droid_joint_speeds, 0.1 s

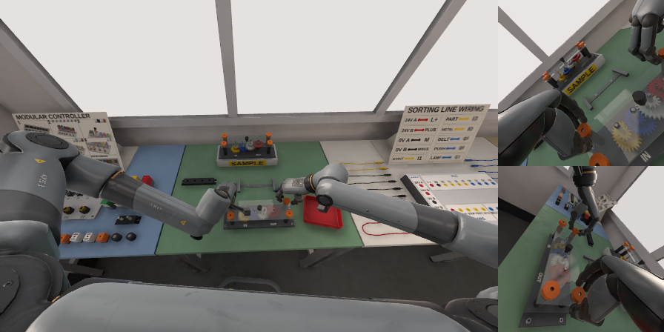R joints 29 69 -60 123 65 -39 -13, 445 -131 898, 0 -1 -100, 35 94 -1, 32, tips 17 23 123, 26 71 125, 6 71 124, -13 40 66. L joints 69 58 -116 130 7 -69 118, 425 93 901, 1 1 -100, -100 2 -1, 23, tips 17 -24 123, 25 -64 125, 6 -63 124, -13 -40 66. Torso joints 757. Base. Camera 126 4 1506, 62 4 -78, 6 -100 0

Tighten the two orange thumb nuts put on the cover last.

[0.53, -0.34, -0.01, -0.63, 1.56, -0.95, -2.35, 0.67, 0.000, 0.000, 0.000, 0.000, 0.000, 0.000, 0.000, 0.000, 0.000, 0.000, 0.000, 0.000, 0.00, 0.01, 0.00, 0.00, -0.01, 0.01, 0.00, 0.78, 0.000, 0.000, 0.000, -0.001, -0.012, 0.001, 0.000, 0.000, 0.000, 0.000, 0.000, 0.000, 0.000, 0.000, 0.000, 0.00]
